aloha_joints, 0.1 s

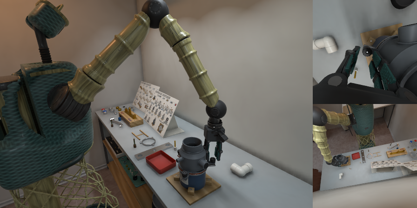R joints 137 16 -36 111 28 -31 67, 548 -602 146, -4 3 -100, -78 63 5, 38. Torso joints 660. Base. Camera -89 -1032 667, 57 75 -32, 78 -62 -7
[2.383, 0.279, -0.629, 1.943, 0.491, -0.534, 1.165, 0.34, 0.660, 0.000, 0.000, 0.000]

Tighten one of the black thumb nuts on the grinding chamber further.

[2.386, 0.285, -0.628, 1.947, 0.492, -0.523, 1.159, 0.34, 0.660, 0.000, 0.000, 0.000]
